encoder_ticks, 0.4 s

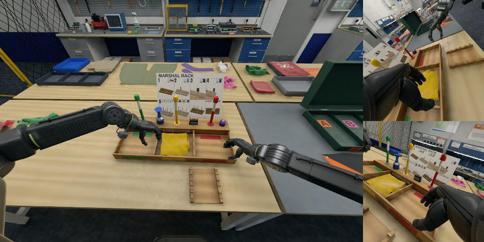R joints 34 74 -63 121 38 -25 63, 458 -211 114, 9 44 -89, 97 15 17, 40, tips 12 13 105, 18 66 105, 3 66 105, -11 66 102, -23 68 92. L joints 76 55 -87 106 97 -49 -13, 479 126 168, -15 -9 -99, -49 87 0, 44, tips 12 -11 104, 17 -68 105, 4 -67 105, -11 -68 102, -23 -69 92. Torso joints 763. Base. Head 0 45. Camera 135 -2 635, 71 0 -71, 0 -100 0
2434,2894,1336,3430,2481,1768,2766,40,12,13,105,18,66,105,3,66,105,-11,66,102,-23,68,92,2913,2668,1056,3258,3154,1490,1903,44,12,-11,104,17,-68,105,4,-67,105,-11,-68,102,-23,-69,92,763,0,0,2048,2048,2560

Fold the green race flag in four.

2434,2892,1337,3431,2479,1764,2767,40,12,13,105,18,65,105,3,65,105,-11,66,102,-23,68,92,2912,2670,1057,3257,3156,1491,1900,44,13,-11,104,17,-68,105,4,-67,105,-11,-68,102,-23,-69,92,763,1,31,2048,2048,2560
